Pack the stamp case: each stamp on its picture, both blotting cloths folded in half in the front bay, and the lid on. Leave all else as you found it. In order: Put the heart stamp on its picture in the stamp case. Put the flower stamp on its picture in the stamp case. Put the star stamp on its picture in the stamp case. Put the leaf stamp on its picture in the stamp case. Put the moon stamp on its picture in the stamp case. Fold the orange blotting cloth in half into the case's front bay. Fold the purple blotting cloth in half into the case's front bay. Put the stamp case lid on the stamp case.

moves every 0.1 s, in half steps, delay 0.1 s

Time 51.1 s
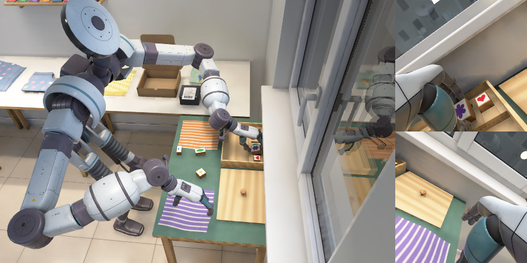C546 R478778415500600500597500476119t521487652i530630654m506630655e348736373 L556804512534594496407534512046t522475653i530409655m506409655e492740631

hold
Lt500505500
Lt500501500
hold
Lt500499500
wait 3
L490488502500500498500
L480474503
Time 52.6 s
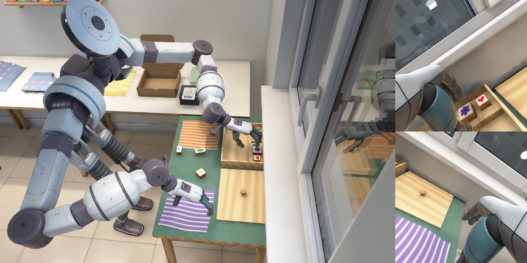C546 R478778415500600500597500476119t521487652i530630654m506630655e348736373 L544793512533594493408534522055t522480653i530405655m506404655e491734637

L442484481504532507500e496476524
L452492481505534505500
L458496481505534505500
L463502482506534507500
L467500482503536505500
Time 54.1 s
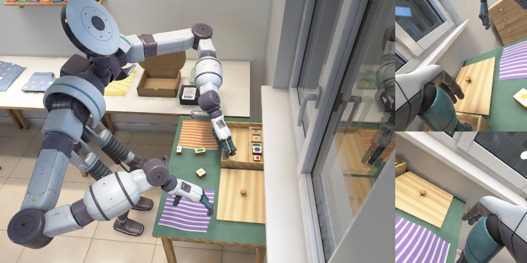C546 R478778415500600500597500476119t521487652i530630654m506630655e348736373 L514790498513598486459518590055t522480653i530405655m506404655e494713640

L479500482505534505500e515440469
L477504483505534505500e516440465
L479498483505534505500
L477502483505534505500
L479498483505534505500
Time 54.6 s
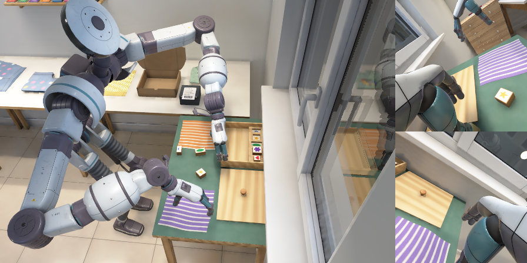C546 R478779415500600500597500476119t521487652i530630654m506630655e348736373 L508791494506599488488512599055t522480653i530405655m506404655e497698631

L478502485505534505500
L480502484507534504500e510506473
L478502485507534504500e510526475
L474504486505534503500e509534477
L472506486504534501500e509538477
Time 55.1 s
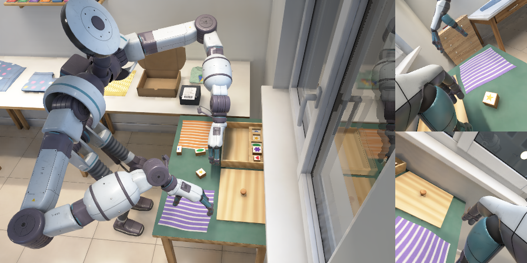C546 R478779415500600500597500476119t521487652i530630654m506630655e348737373 L502791490500600493518507598055t522480653i530405655m506404655e500700624

L469504483502536501500e508532473
L465510484504536501500e509532469
L465510484504534499500e508528467
L464514486504534499500e508528465
L468514487503534497500e507524463
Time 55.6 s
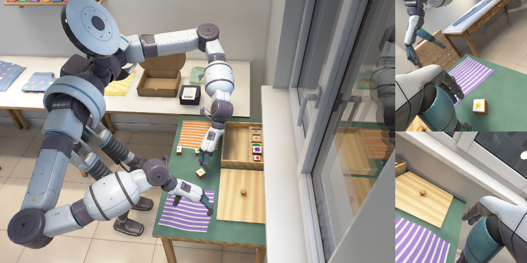C546 R478779415500600500597500476119t521487652i530630654m506630655e348736373 L493793486498600496547504588055t522480653i530405655m506404655e502708616

L470516487503534497500e506522459
L470522489504534499500e506524459
L477520489504534499500e506522457
L480528493504534499500e504526458
L486530493504532499500e502524460
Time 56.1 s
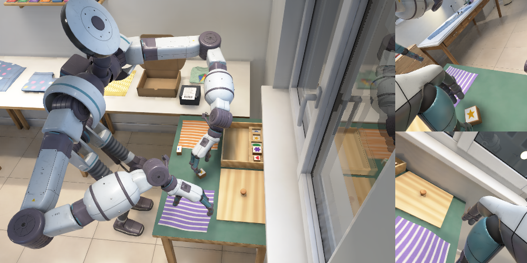C546 R478779415500600500597500476119t521487652i530630654m506630655e348736373 L486798484500600499572501570055t522480653i530405655m506404655e503714606

L493542498502524500500e502526467
L498554500502514500500
L500550502
L500538500
L498522500
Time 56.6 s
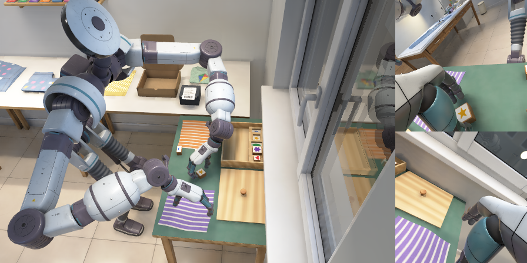C546 R478778415500600500597500476119t521487652i530630654m506630655e348736373 L485809483500600500581500558055t522480653i530405655m506404655e503721601

L500508500
hold
hold
Lt500497500i500504500m500504500
Lt500495500i500505500m500506500
Li500506500m500506500
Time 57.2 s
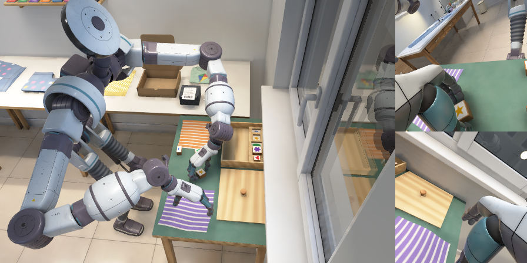C546 R478778415500600500597500476119t521487652i530630654m506630655e348736373 L485811483500600500581500558051t522478653i530407655m506407655e503722601

Lt500496500i500506500m500506500
Lt500496500i500506500m500506500
Li500506500m500506500
Lt500496500i500506500m500506500
Lt500496500i500506500m500506500
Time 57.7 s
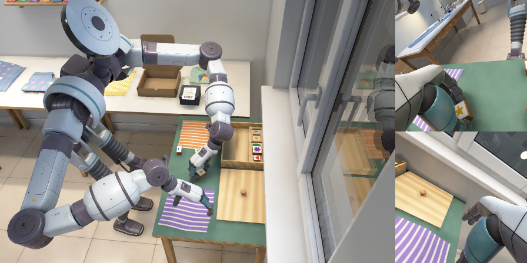C546 R478778415500600500597500476119t521487652i530630654m506630655e348736373 L485811483500600500581500558036t522473653i530416655m506416655e503722601

Lt500497499i500502499m500501499
Lt500493498i500504498m500502498
Lt500488498i500506498m500503498
hold
Lt501488498i499507499m500504499
